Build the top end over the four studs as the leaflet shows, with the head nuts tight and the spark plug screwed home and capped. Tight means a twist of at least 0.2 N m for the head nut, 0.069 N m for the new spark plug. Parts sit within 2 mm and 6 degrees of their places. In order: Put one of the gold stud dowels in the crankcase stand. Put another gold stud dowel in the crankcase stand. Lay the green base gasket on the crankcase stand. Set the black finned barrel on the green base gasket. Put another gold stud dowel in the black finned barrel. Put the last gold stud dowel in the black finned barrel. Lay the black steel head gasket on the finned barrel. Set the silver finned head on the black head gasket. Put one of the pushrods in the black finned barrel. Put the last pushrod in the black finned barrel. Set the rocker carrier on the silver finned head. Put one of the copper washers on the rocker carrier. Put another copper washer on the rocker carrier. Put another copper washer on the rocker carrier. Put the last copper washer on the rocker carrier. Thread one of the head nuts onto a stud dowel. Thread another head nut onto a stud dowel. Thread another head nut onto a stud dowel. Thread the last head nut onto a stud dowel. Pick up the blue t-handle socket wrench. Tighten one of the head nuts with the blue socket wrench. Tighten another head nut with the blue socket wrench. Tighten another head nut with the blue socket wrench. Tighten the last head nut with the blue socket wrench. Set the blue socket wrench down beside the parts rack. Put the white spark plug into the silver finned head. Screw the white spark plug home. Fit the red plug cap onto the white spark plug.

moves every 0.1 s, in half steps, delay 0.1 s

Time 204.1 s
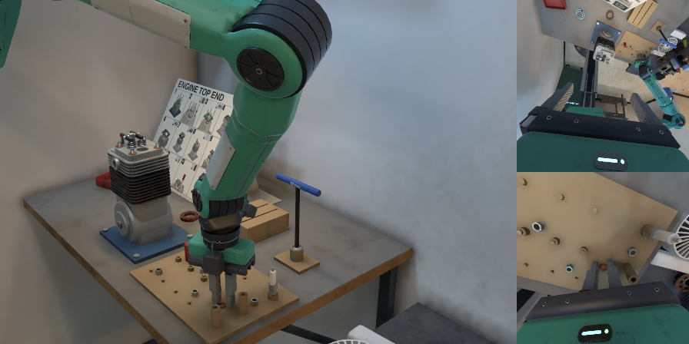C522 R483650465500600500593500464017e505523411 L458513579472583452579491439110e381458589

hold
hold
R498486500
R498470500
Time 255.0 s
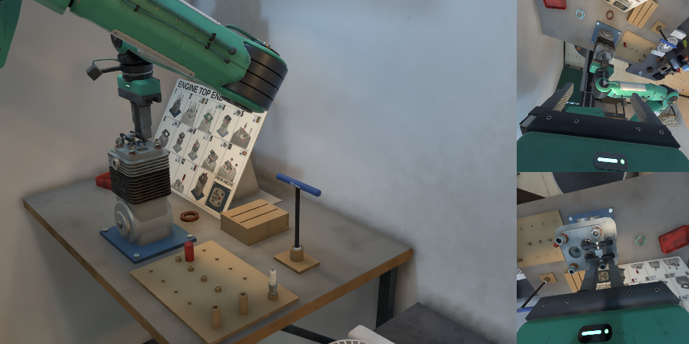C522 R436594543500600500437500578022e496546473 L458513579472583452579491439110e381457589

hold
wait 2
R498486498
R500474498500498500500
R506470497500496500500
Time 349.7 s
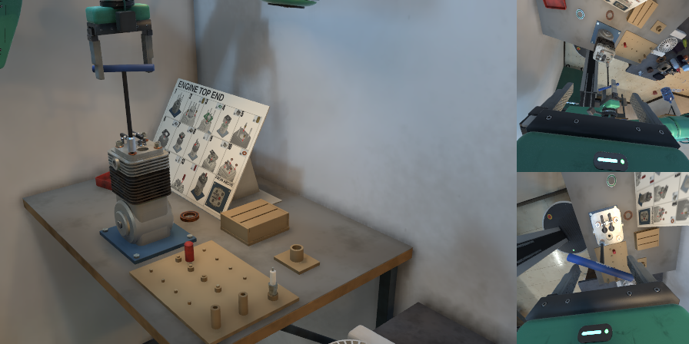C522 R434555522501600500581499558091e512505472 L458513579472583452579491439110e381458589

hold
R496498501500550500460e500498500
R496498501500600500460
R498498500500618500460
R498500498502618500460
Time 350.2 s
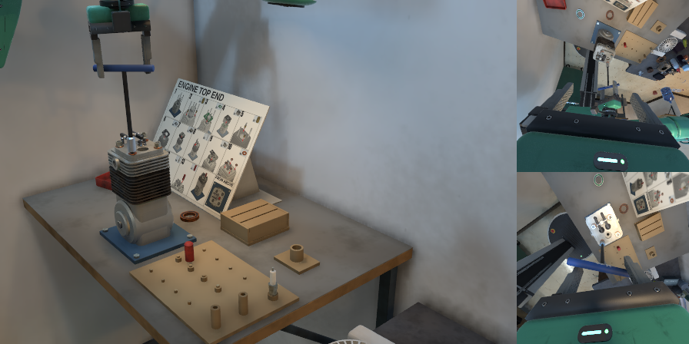C522 R434555522501600500597499525069e512505473 L458513579472583452579491439110e381457589

R496498499502618500460
R496498499500618500471
R496498501500618500500
R496498501500620500500e498508500
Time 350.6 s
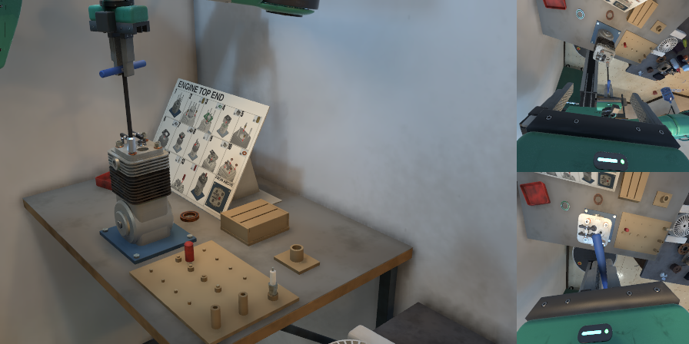C522 R434555522500600500580500441014e511509472 L458513578472583452579491439110e381457589

R496498501500620500500
R496498501502618500500
R496498501502618500500
R496498501502620500500
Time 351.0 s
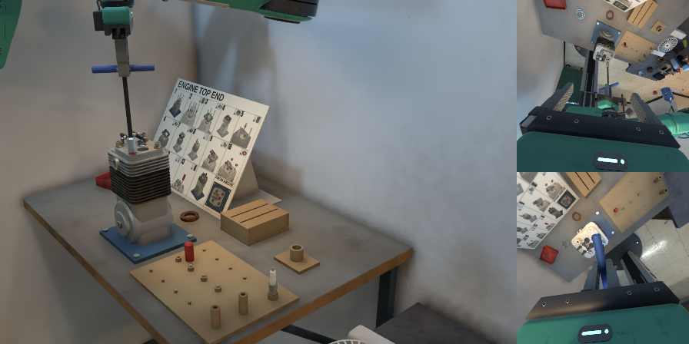C522 R434555522500600500504500400013e511511472 L458513579472583452579491439110e381458589

R496498501502620500500
R498498500502618500500
R498498500502618500500
R498498500502618500500e501510494
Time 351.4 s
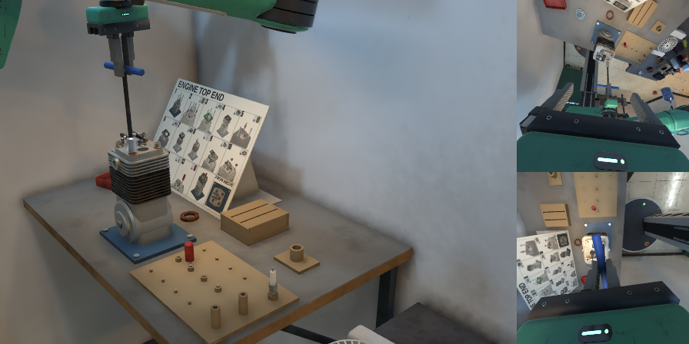C522 R434555522501600500425500434013e510515472 L458513579472583452579491439110e381458589

R498498500502618500500
R496498501502620500500e508482497
R496498501502620500500
R496498501502618500500
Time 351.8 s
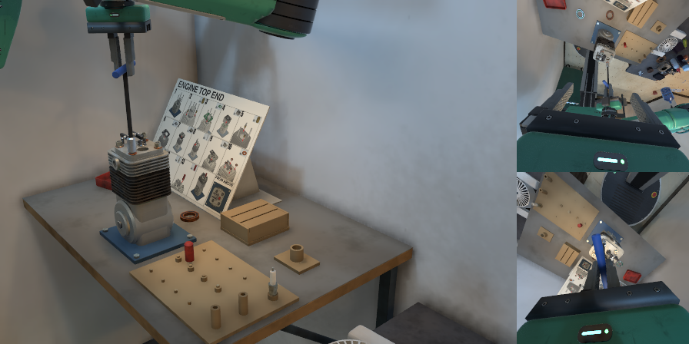C522 R435555522501600500402501517013e510515472 L458513578472583452579491439110e381458589

R496498501502618500500e499510496
R496498501502620500500
R496498501502620500500
R496498501502610500514
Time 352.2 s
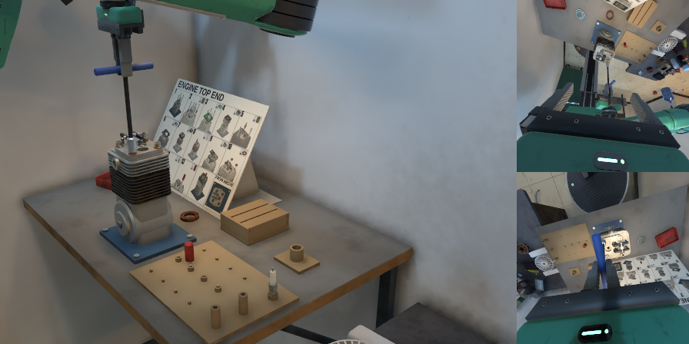C522 R434555522500600499452501588013e510516472 L458513579472583452579491439110e381457589

R496498501502568500509
R496498499502524500500
hold
hold
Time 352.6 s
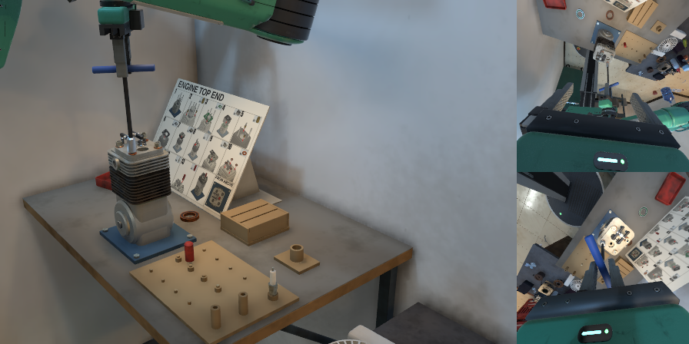C522 R434555522500600500503500600022e509519472 L458513579472583452579491439110e381457589

hold
hold
R496476501500450500540
R496454501500402500540e510450511
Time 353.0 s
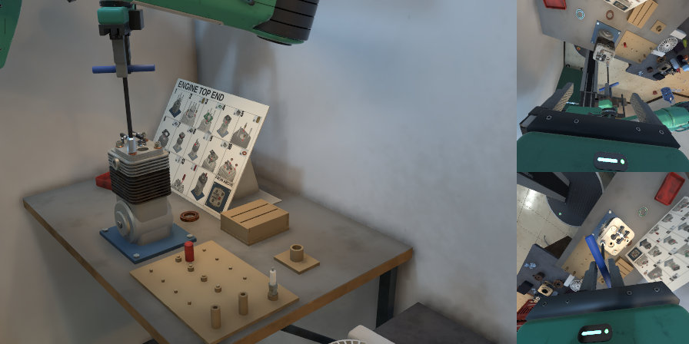C522 R434555522500600500503500600022e509519472 L458513579472583452579491439110e381457589

R496464499500384500540e513432506
R496486499500382498533e508452503
R498496498500380498500
R498498498498380500500
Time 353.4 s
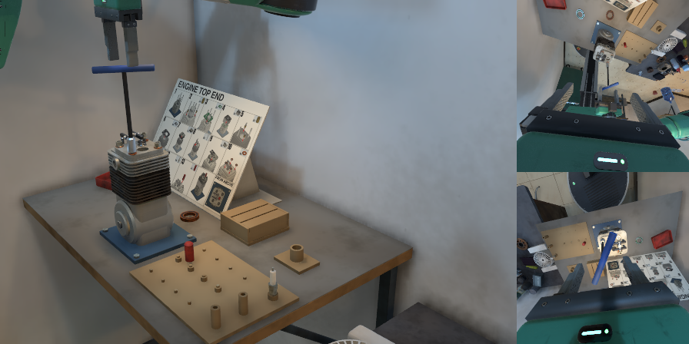C522 R434549522500600501430500572087e511508473 L458513579472583452579491439110e381458589

R498498498498382500500
R498498500500382500500
R496498501500382500500
R496500499500382498500
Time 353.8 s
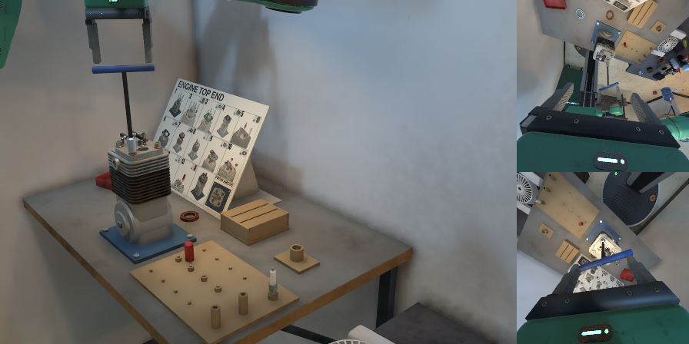C522 R434549522500600500400500490091e511507473 L458513579472583452579491439110e381458589

R496500499500380498500
R498500498500380500500e501490496
R498498500500382500500
R498498500500382498500
